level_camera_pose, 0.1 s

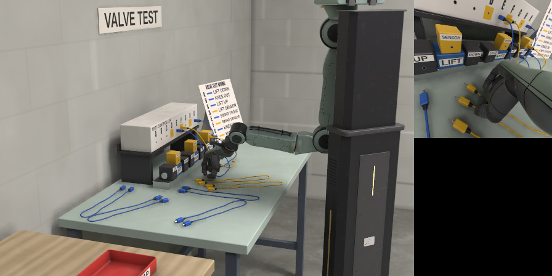R -4 730 2222, -28 95 -10, -36 0 93, 11, tips 22 35 128, 24 78 130, 8 52 89, -13 48 80. Base. Camera 748, 0 24 97, 100 1 0
R499683805472595490464500593011t500500500i500500500m500500500r500500500 B500500500

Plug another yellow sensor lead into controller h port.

R499686805475596490464500593011m499500500r500500499
